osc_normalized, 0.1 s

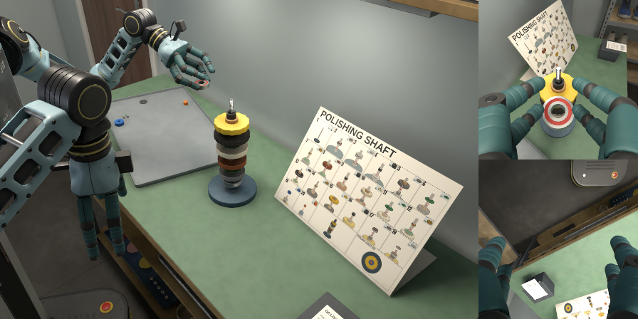R 339 -332 353, 0 0 -100, 0 100 0, 112, tips 19 -66 131, 19 66 131, -19 66 131, -19 -66 131. L 552 141 359, 66 -56 -50, -65 -76 0, 28, tips 19 23 131, 19 -22 131, -19 -25 132, -19 24 132. Base. Camera 453 -816 812, 16 78 -60, 98 -20 0

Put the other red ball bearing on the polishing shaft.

[0.000, 0.000, 0.000, 0.000, 0.000, 0.000, -1.00, 0.000, 0.000, 0.000, 0.000, 0.000, 0.000, 0.000, 0.000, 0.000, 0.000, 0.000, 0.000, 0.083, -0.065, 0.000, 0.000, 0.000, 0.000, 0.49, 0.000, 0.000, 0.000, 0.000, 0.000, 0.000, 0.000, 0.006, 0.000, 0.000, 0.000, 0.000, 0.000, 0.000, 0.000]
